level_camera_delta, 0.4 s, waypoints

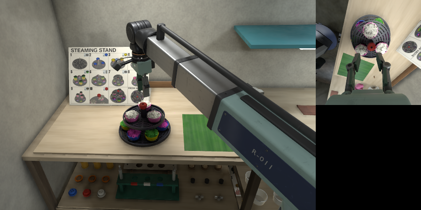R -68 436 775, 0 100 1, -42 0 91, 44. Base. Camera 1456, -1 55 84, 100 3 0

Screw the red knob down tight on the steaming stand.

R506471490500500500500 B500500500
